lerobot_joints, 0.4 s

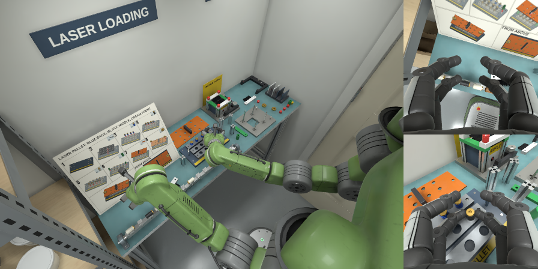R joints -32 -6 62 40 95 91 -41, 634 -98 45, 68 -55 -49, -64 -77 -2, 30, tips 19 -23 146, 18 23 147, -18 13 148, -18 -15 148. L joints 21 -25 89 66 139 125 -137, 532 359 166, 48 14 -87, 28 -96 1, 30, tips 18 23 147, 18 -23 147, -18 -23 147, -18 23 147. Torso joints 686. Base. Camera 151 381 874, 48 -40 -78, -64 -77 0
{"right_j1.pos": -31.8, "right_j2.pos": -5.9, "right_j3.pos": 61.7, "right_j4.pos": 39.9, "right_j5.pos": 95.4, "right_j6.pos": 91.0, "right_j7.pos": -40.6, "right_grip.pos": 24, "right_thumb_x.pos": 18.6, "right_thumb_y.pos": -22.9, "right_thumb_z.pos": 146.2, "right_index_x.pos": 18.4, "right_index_y.pos": 22.9, "right_index_z.pos": 146.6, "right_middle_x.pos": -18.4, "right_middle_y.pos": 13.1, "right_middle_z.pos": 147.7, "right_ring_x.pos": -18.4, "right_ring_y.pos": -15.1, "right_ring_z.pos": 148.1, "left_j1.pos": 20.9, "left_j2.pos": -24.6, "left_j3.pos": 88.8, "left_j4.pos": 66.3, "left_j5.pos": 138.5, "left_j6.pos": 125.2, "left_j7.pos": -137.2, "left_grip.pos": 24, "left_thumb_x.pos": 18.4, "left_thumb_y.pos": 22.6, "left_thumb_z.pos": 146.6, "left_index_x.pos": 18.4, "left_index_y.pos": -23.0, "left_index_z.pos": 146.7, "left_middle_x.pos": -18.4, "left_middle_y.pos": -23.3, "left_middle_z.pos": 146.9, "left_ring_x.pos": -18.4, "left_ring_y.pos": 23.0, "left_ring_z.pos": 146.6, "t1.pos": 686.0, "forward.pos": 0.0, "left.pos": 0.0, "turn_left.pos": 0.0}

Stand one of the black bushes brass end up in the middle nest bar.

{"right_j1.pos": -31.7, "right_j2.pos": -5.4, "right_j3.pos": 60.8, "right_j4.pos": 39.6, "right_j5.pos": 95.5, "right_j6.pos": 90.4, "right_j7.pos": -39.8, "right_grip.pos": 24, "right_thumb_x.pos": 18.6, "right_thumb_y.pos": -23.0, "right_thumb_z.pos": 146.2, "right_index_x.pos": 18.4, "right_index_y.pos": 22.7, "right_index_z.pos": 146.1, "right_middle_x.pos": -18.4, "right_middle_y.pos": 6.8, "right_middle_z.pos": 145.6, "right_ring_x.pos": -18.4, "right_ring_y.pos": -8.7, "right_ring_z.pos": 145.9, "left_j1.pos": 20.8, "left_j2.pos": -24.5, "left_j3.pos": 88.8, "left_j4.pos": 66.1, "left_j5.pos": 138.5, "left_j6.pos": 125.2, "left_j7.pos": -137.2, "left_grip.pos": 24, "left_thumb_x.pos": 18.4, "left_thumb_y.pos": 23.3, "left_thumb_z.pos": 146.7, "left_index_x.pos": 18.4, "left_index_y.pos": -22.9, "left_index_z.pos": 146.7, "left_middle_x.pos": -18.4, "left_middle_y.pos": -23.4, "left_middle_z.pos": 147.1, "left_ring_x.pos": -18.4, "left_ring_y.pos": 23.2, "left_ring_z.pos": 146.8, "t1.pos": 685.9, "forward.pos": -0.1, "left.pos": 0.1, "turn_left.pos": 0.0}
